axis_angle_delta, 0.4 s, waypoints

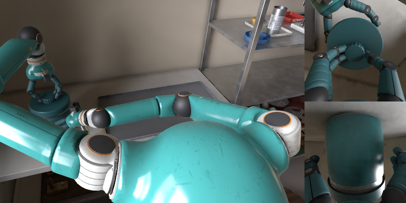R 503 397 891, 58 74 -35, -79 62 0, 126, tips 0 -93 133, 12 91 135, -12 91 135. L 520 418 983, 0 -1 -100, -39 92 -1, 37, tips 0 27 145, 12 -27 146, -12 -27 146. Base. Camera -294 200 1534, 78 -18 -60, -21 -98 2

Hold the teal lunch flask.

right position: 0.6 0.9 -0.4; rotation: 0.79 -0.61 0.01 0.1; thumb: 0.0 0.0 0.0; index: 0.0 0.1 -0.1; middle: 0.0 0.1 -0.1
left position: 0.0 0.0 0.0; gripper: 2.2; thumb: 0.0 -3.1 -1.3; index: 0.0 2.5 -0.9; middle: 0.0 2.5 -0.9
base: 0.0 0.0 0.0
